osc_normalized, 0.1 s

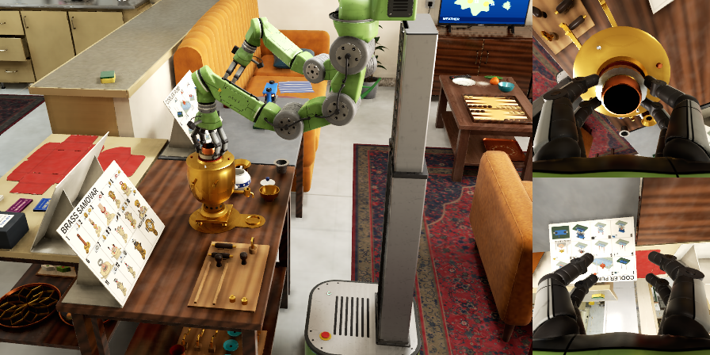R 606 -420 355, 52 -2 -86, 5 100 1, 76, tips 18 -46 147, 18 46 147, -18 46 147, -18 -46 147. L 570 107 281, 1 0 -100, 86 -51 0, 59, tips 18 37 146, 18 -37 146, -18 -36 146, -18 37 146. Base. Camera 106 1730 1111, 14 -86 -49, -99 -15 -2

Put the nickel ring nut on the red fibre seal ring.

[0.000, 0.000, 0.000, 0.000, 0.000, 0.000, -0.20, 0.000, 0.000, 0.000, 0.000, 0.000, 0.000, 0.000, 0.000, 0.000, 0.000, 0.000, 0.000, 0.004, 0.001, 0.006, 0.004, -0.006, -0.039, 0.29, 0.000, 0.038, 0.006, -0.006, -0.056, 0.012, -0.006, -0.062, 0.012, -0.006, 0.057, 0.012, 0.000, 0.000, 0.000]
